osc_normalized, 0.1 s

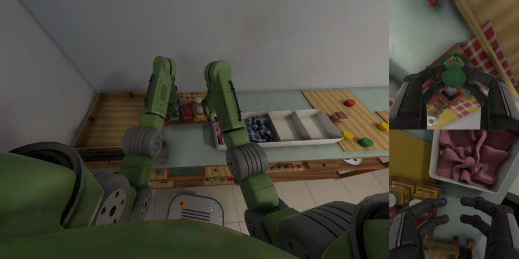R 523 -8 135, 0 0 -100, -88 -47 0, 21, tips 18 -19 130, 18 18 131, -18 18 130, -18 -18 130. L 566 203 108, 0 0 -100, 47 89 0, 31, tips 19 23 145, 18 -24 146, -18 -23 146, -18 23 145. Base. Head 9 57. Camera 103 11 665, 53 8 -84, 15 -99 0

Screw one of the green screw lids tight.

[0.000, 0.000, 0.000, 0.000, 0.000, 0.000, 0.66, 0.000, 0.000, 0.000, 0.000, 0.000, 0.000, 0.000, 0.000, 0.000, 0.000, 0.000, 0.000, -0.002, 0.000, 0.000, -0.002, 0.001, -0.355, 0.75, 0.000, 0.000, 0.000, 0.000, 0.000, 0.000, 0.000, 0.000, 0.000, 0.000, 0.000, 0.000, 0.000, 0.000, 0.000, 0.000, 0.000]
